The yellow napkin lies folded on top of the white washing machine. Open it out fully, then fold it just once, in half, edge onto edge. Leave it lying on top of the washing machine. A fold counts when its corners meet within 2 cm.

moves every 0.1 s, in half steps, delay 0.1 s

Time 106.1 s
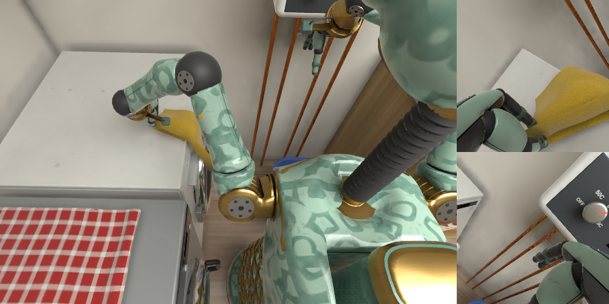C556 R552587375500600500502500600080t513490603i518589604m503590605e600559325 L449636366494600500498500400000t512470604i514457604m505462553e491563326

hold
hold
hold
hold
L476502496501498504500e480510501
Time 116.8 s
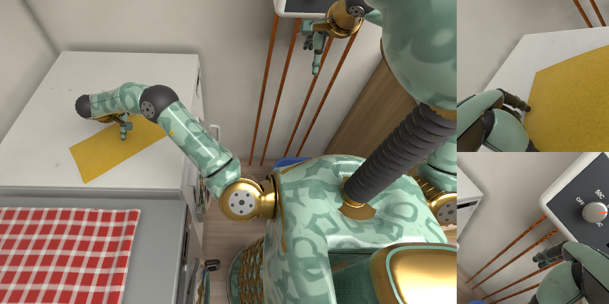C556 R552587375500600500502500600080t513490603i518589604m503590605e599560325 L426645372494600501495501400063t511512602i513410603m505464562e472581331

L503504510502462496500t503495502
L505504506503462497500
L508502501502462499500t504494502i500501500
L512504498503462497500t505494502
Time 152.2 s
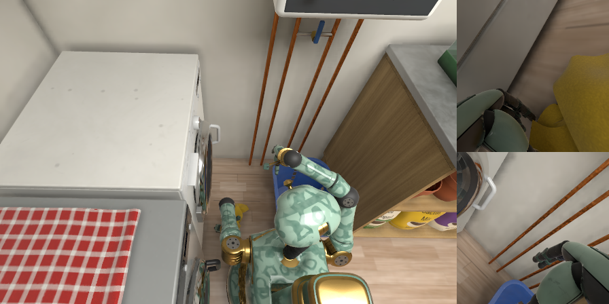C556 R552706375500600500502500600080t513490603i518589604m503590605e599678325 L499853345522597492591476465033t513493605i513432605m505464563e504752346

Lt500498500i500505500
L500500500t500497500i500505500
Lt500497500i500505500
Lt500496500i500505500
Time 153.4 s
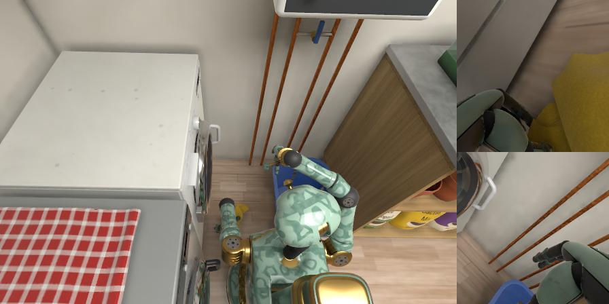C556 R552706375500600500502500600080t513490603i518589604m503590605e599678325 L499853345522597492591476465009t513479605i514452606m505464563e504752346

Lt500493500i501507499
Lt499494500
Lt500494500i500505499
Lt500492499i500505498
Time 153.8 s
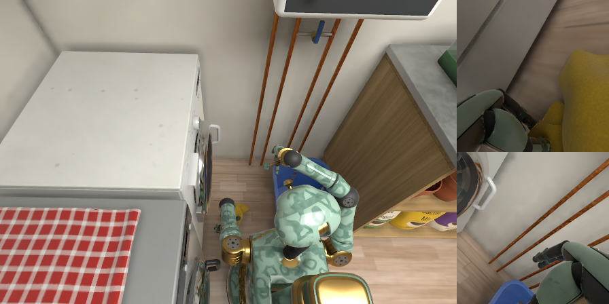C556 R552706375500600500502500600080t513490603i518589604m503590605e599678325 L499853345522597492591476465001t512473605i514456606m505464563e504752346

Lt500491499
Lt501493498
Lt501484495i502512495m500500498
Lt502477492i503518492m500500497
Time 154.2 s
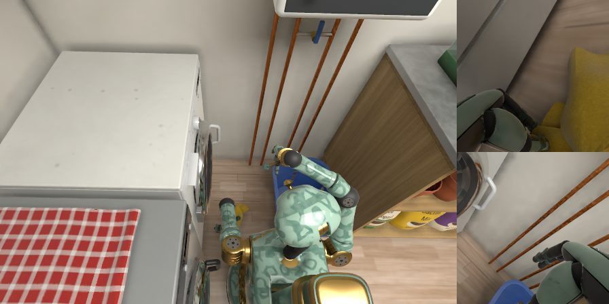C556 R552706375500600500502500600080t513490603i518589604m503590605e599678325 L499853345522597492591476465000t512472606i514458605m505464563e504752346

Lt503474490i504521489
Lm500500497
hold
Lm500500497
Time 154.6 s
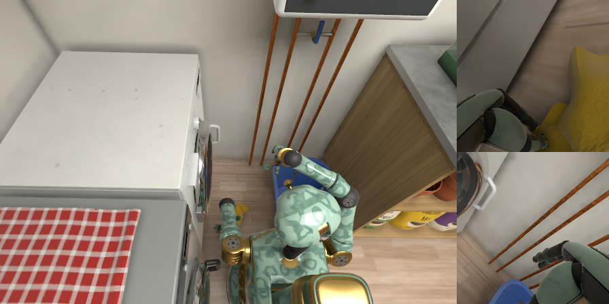C556 R552706375500600500502500600080t513490603i518589604m503590605e599678325 L499853345523597492591476465000t512470605i515458605m505464559e504752346

hold
Lm500500497
hold
Lm500500498
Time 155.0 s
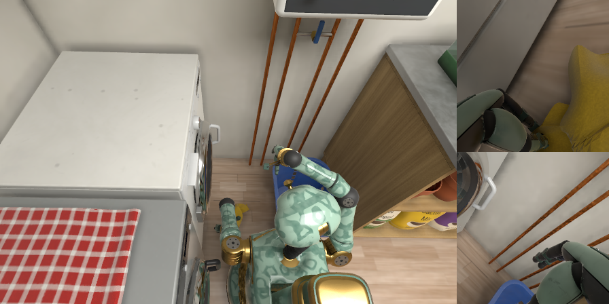C556 R552706375500600500502500600080t513490603i518589604m503590605e599678325 L499853345522597492591476465000t512470605i514458605m505463555e504752346

Lm500499498
hold
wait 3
L506482505503502504500
L515462510504506509500m500500499
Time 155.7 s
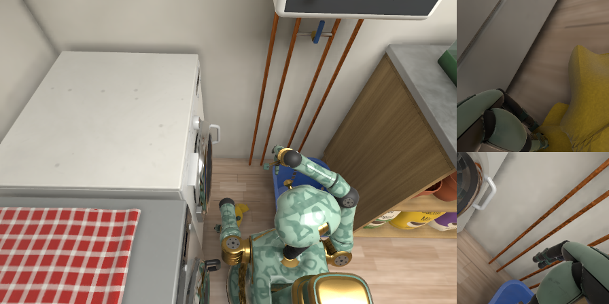C556 R552706375500600500502500600080t513490603i518589604m503590605e599678325 L500851346521597492591477465000t512470605i515458605m505463553e505751347

L518454514505508512500i504521489
L517454515505510512500
L521452520505516512500
L526450524504524509500
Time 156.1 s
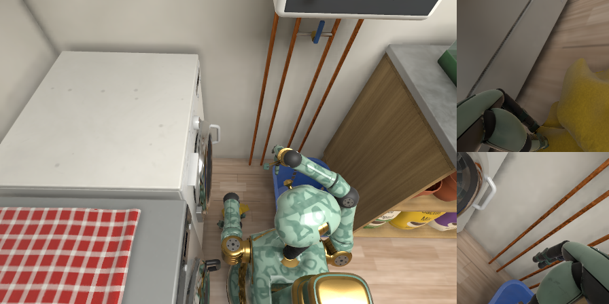C556 R552706375500600500502500600080t513490603i518589604m503590605e599678325 L504841349512599494589486456000t512470605i514458605m505463552e511743350

L527450530505532507500
L529450535507534508500
L531448536507536508500
L531448536505536507500
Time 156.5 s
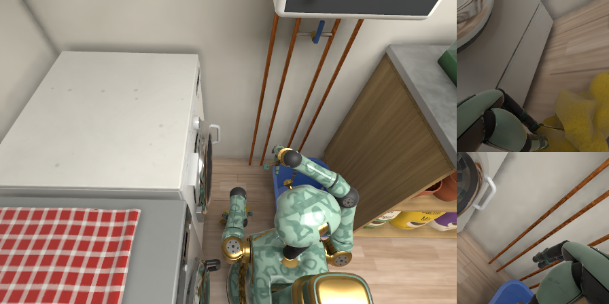C556 R552706375500600500502500600080t513490603i518589604m503590605e599678325 L510830357505600497576494435000t512470605i514458605m505463552e517733351

L532448534505536507500
L530448533506536505500e507454499
L526442533504536505500e494450499
L524436532504536502500e498438495
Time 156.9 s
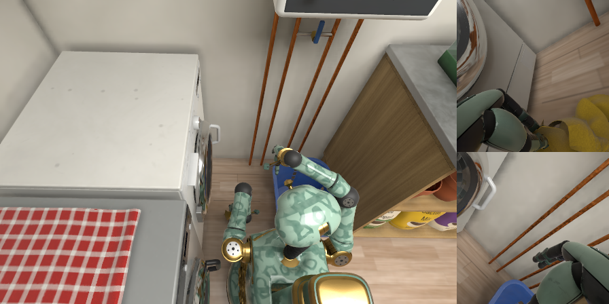C556 R552706375500600500502500600080t513490603i518589604m503590605e599678325 L516818365500600499555499417000t512470605i514458605m505463552e520722351

L520432531502536501500e497430489
L516428531500536500500e490428484
L516428531500536500500
L517428529500536500500
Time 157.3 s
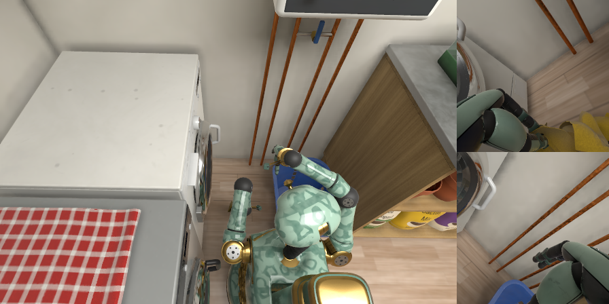C556 R552706375500600500502500600080t513490603i518589604m503590605e599679325 L520803371500600500530500405000t512470605i514458605m505463552e519706347

L515426528500536500500
L513430527500534500500
L509458518500522500500
hold
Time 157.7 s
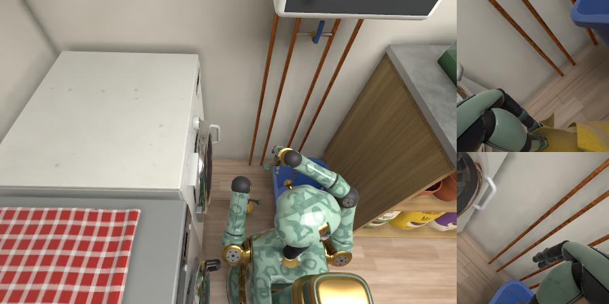C556 R552706375500600500502500600080t513490603i518589604m503590605e599679325 L523789377499600500507500400000t512470605i514458605m505463552e515693341

hold
L501500498
hold
hold
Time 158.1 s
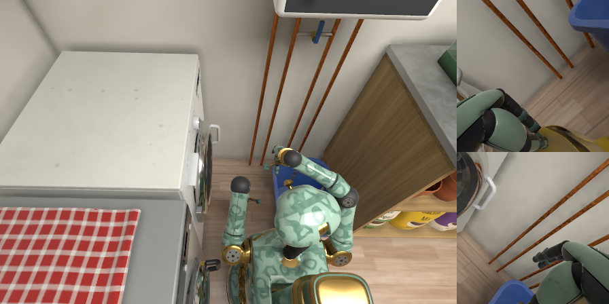C556 R552706375500600500502500600080t513490603i518589604m503590605e599679325 L523789377500600500507500400000t512470605i514458605m505463552e515693341

R501498498 L500498500
R501494498e501494503 L500494500e498496504
R501488498e501488503 L498488499e498490504
R501482498e501482503 L499482497e498484504
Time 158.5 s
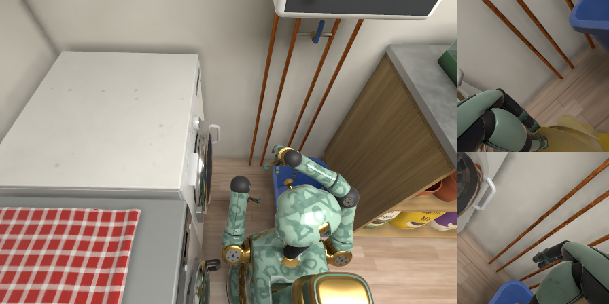C556 R552704375500600500501500600080t513490603i518589604m503590605e599677325 L523788377500600500507500400000t512470605i514458605m505463552e515692341

R501476498e501478503 L501476498e499478502
R501470498e501470503 L501468498e501472503
R501464498e500464504 L500462500e501466503
R501456498e498460504 L500456500e502460501
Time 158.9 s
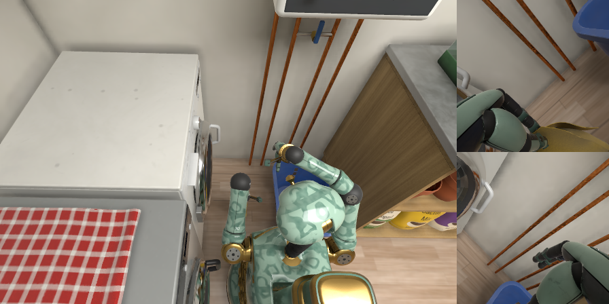C556 R552698375500600500502500600080t513490603i518589604m503590605e599670325 L523781377500600500507500400000t512470605i514458605m505463552e515685341

R501452498e496460503 L501452498e501456498
R501448498e493460501 L501446498e501452494
R501454498e495460502 L501454498e501456498
R501458498e498460504 L500458500e502460501
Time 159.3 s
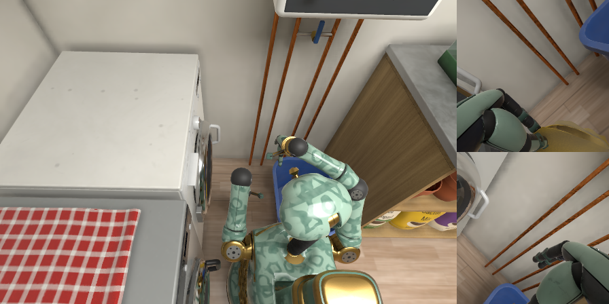C556 R552687375500600500502500600080t513490603i518589604m503590605e598661325 L523770377500600500507500400000t512470605i514458605m505463552e515675340

R500460500e500460504 L500460500e501462503
R501456498e498460504 L500456500e499458502
R501456498e499460502 L501456498e500458500
R501456498e499460502 L501456498e500460500
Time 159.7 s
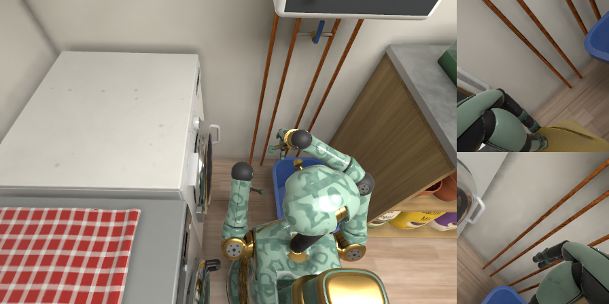C556 R552678375500600500502500600080t513490603i518589604m503590605e598652325 L523761377500600500507500400000t512470605i514458605m505463552e515665340

R501460498e499460502 L501458498e501462503
R501460498e501460503 L500458500e501462503
R501456498e498460504 L500456500e500460500
R501458498e498460504 L501458498e499460502
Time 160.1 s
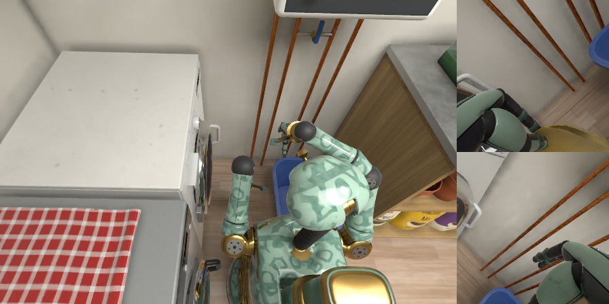C556 R552668375500600500502500600080t513490603i518589604m503590605e598643325 L523752377500600500507500400000t512470605i514458605m505463552e515656340

R501462498e501460503 L501460498e500462504
R501458498e501460503 L501458498e501460503
R501458498e500460504 L501458498e501460503
R502456496e498460504 L501456498e502460501
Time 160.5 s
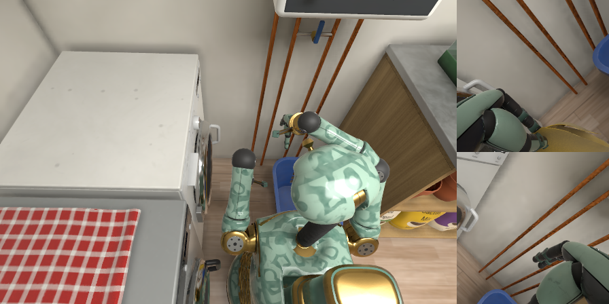C556 R552659375500600500502500600080t513490603i518589604m503590605e598633325 L523743377500600500507500400000t511470605i514458605m505463552e515647340

R501458498e499460502 L500456500e500460500
R501460498e499460502 L500458500e499462502
R501458498e498460504 L501458498e499460502
R501458498e500460504 L501458498e501460503
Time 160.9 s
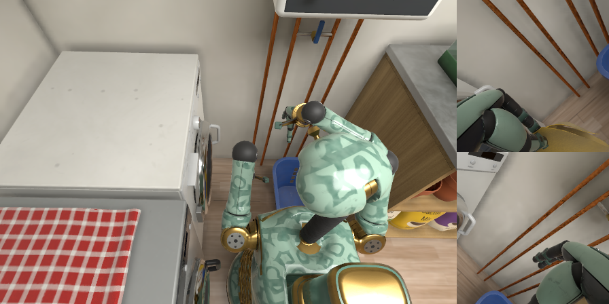C556 R552650375500600500502500600080t513490603i518589604m503590605e598624325 L523733377500600500507500400000t511470605i514458605m505463552e515638340

R502456496e500460504 L501456498e502460501
R504458497e501460503 L501458498e501460503
R503458499e499460502 L501456498e500460500
R501460498e498462504 L501458498e501462503
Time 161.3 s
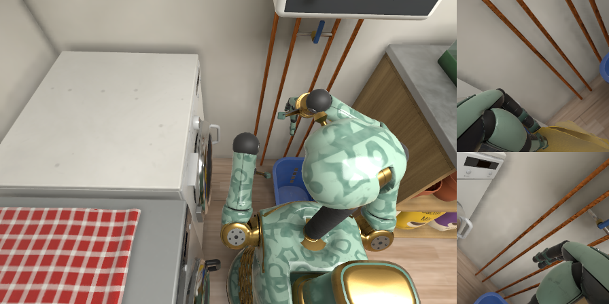C556 R552641375500600500502500600080t513490603i518589604m503590605e598615325 L523724377500600500507500400000t511470605i514458605m505463552e515628340

R499458497e498462504 L499458497e501462503
R501458498e498460504 L499458497e501462503
R501458498e500460504 L500458500e501462503
R502456496e498460504 L500456500e501460503
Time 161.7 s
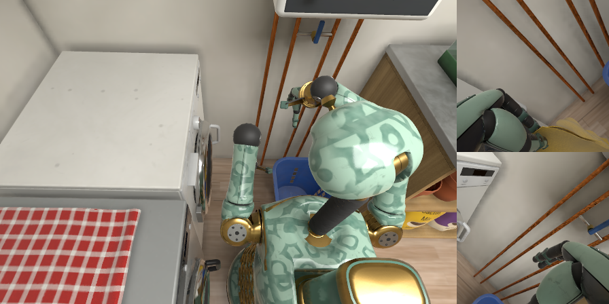C556 R552631375500600500501500600080t513490603i518589604m503590605e598605325 L523715377500600500507500400000t511470605i514458605m505463552e515619340

R502458496e499460502 L501456498e501460503
R502458496e499460502 L501458498e501460503
R501458498e500462504 L501458498e501462503
R501458498e498462504 L501456498e499460502
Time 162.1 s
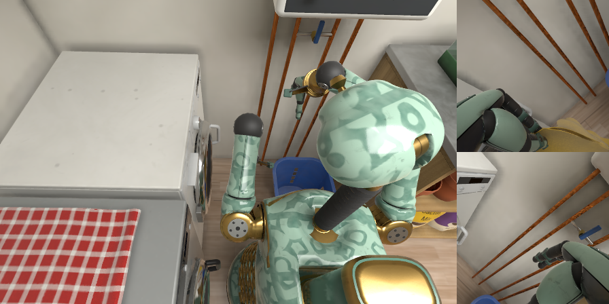C556 R552622375500600500501500600080t513490603i518589604m503590605e598596325 L523705377500600500507500400000t511470605i514458605m505463552e515610340

R501460498e500462504 L501460498e501462503
R502458496e498460504 L501458498e502462501
R504460497e499460502 L501458498e501462503
R503462499e500462504 L501460498e500464504
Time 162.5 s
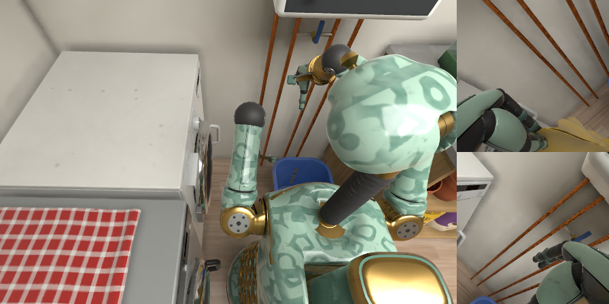C556 R552613375500600500502500600080t513490603i518589604m503590605e598587325 L523696377500600500507500400000t511470605i514458605m505463552e515601340

R501466498e502462505 L501466498e499468506
R501472498e504464506 L501472498e500474509
R502478496e503476504 L501478498e501480507
R502486496e500488504 L501484498e501488503
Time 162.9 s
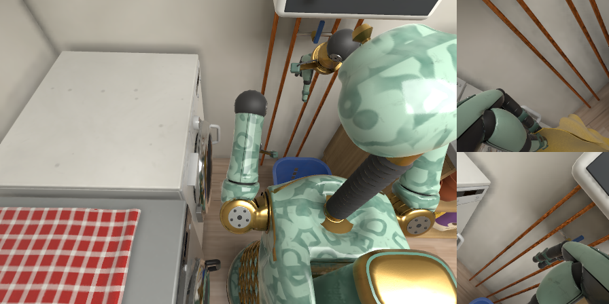C556 R552607375500600500501500600080t513490603i518589604m503590605e599579325 L523690377500600500507500400000t511470605i514458605m505463552e515594342

R502492496e498496504 Le500494500
hold
hold
hold
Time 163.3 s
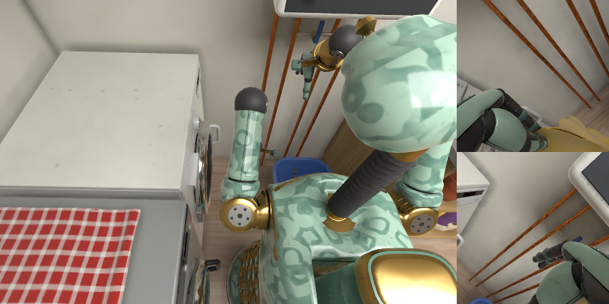C556 R552606375500600500502500600080t513490603i518589604m503590605e599578325 L523689377500600500507500400000t511470605i514458605m505463552e515593342

R501496498 L499496497
R501486498e498488504 L499484497e500488500
R502470496e500470504 L501468498e502472501
R502456496e498460504 L502454496e502458501
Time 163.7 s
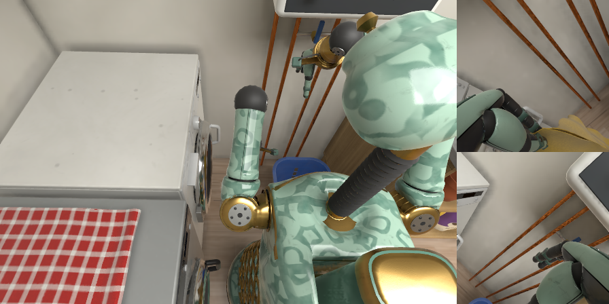C556 R552603375500600500501500600080t513490603i518589604m503590605e599575325 L523686377500600500507500400000t511470605i514459605m505463552e515590341

R504446497e494458504 L502446496e502452496
R504446497e494460504 L501446498e502452496
R501454498e496462503 L501454498e501458498
R501462498e498462504 L501460498e501464503
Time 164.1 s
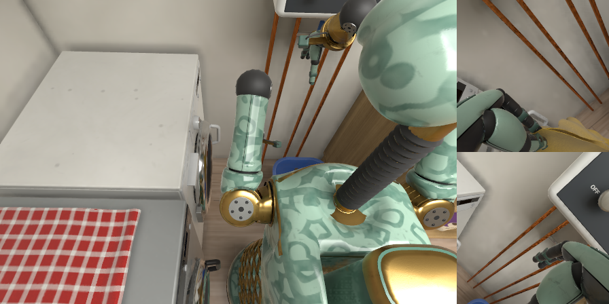C556 R552591375500600500502500600080t513490603i518589604m503590605e598566325 L523675377500600500507500400000t511470605i514459605m505463552e515579340

R501470498e502462505 L501468498e500470509
R502482496e504472506 L501482498e499484511
Le501498507
hold
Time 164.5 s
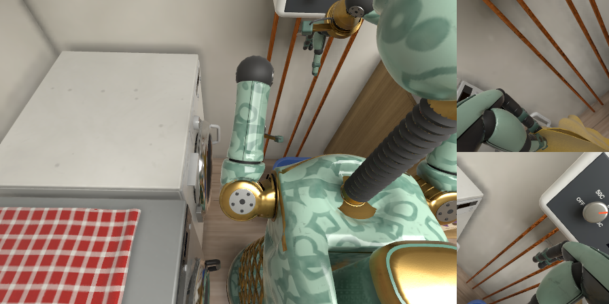C556 R552587375500600500501500600080t513490603i518589604m503590605e599559325 L523671377500600500507500400000t511470605i514459605m505463552e515575342

L501498498
hold
hold
hold
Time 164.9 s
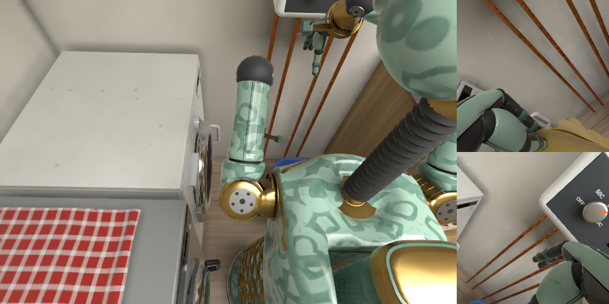C556 R552587375500600500502500600080t513490603i518589604m503590605e599560325 L523670377500600500507500400000t511470605i514459605m505463552e515574341

hold
hold
hold
hold
hold
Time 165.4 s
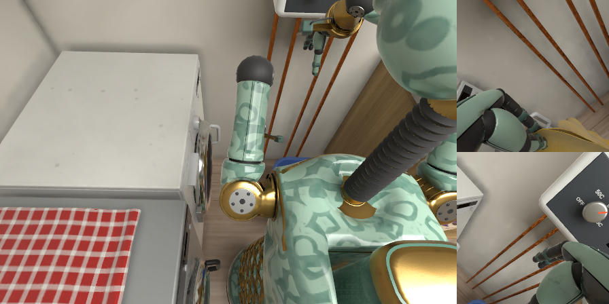C556 R552587375500600500502500600080t513490603i518589604m503590605e599560325 L523670377500600500507500400000t511470605i514459605m505463552e515574341

hold
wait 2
E494499
E476496
E449491
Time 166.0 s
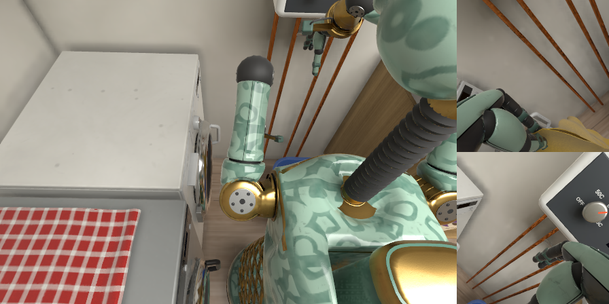C556 R552587375500600500502500600080t513490603i518589604m503590605e599559325 L523670377500600500507500400000t511470605i514459605m505463552e515574341

E418484
E390479
E366474
E349471
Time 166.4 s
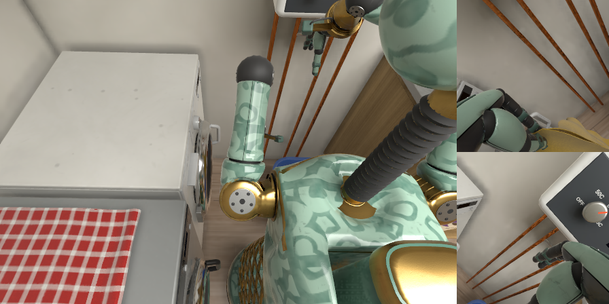C556 R552587375500600500502500600080t513490603i518589604m503590605e599559325 L523670377500600500507500400000t511470605i514459605m505463552e515574341

E339469
E338469
R501500497 E345470
E361473
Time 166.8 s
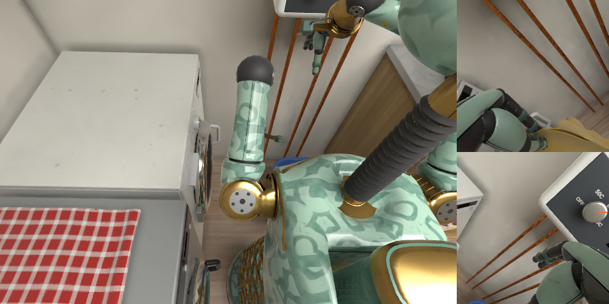C556 R552587375500600500502500600080t513490603i518589604m503590605e599559325 L523670377500600500507500400000t511470605i514459605m505463552e515574341

E383477
E412483
E444489
hold
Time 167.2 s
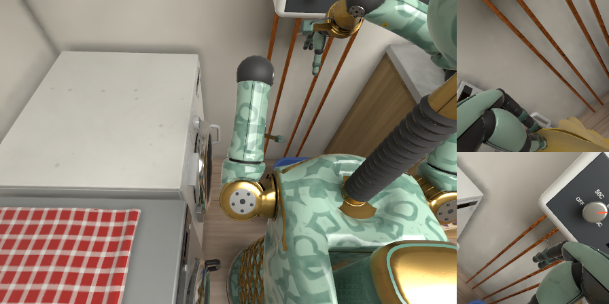C556 R552587375500600500502500600080t513490603i518589604m503590605e599560325 L523670377500600500507500400000t511470605i514459605m505463552e515574341

hold
hold
hold
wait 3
E509501
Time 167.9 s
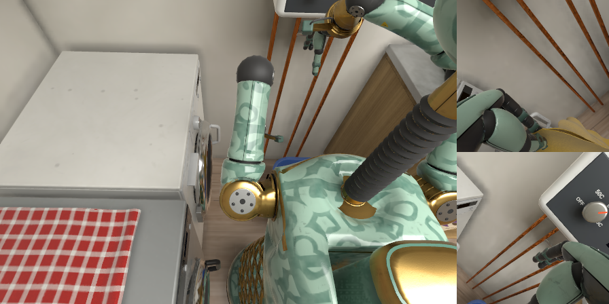C556 R552587375500600500502500600080t513490603i518589604m503590605e599560325 L523670377500600500507500400000t511470605i514459605m505463552e515574341

E529503
E557506
E588510
E616513
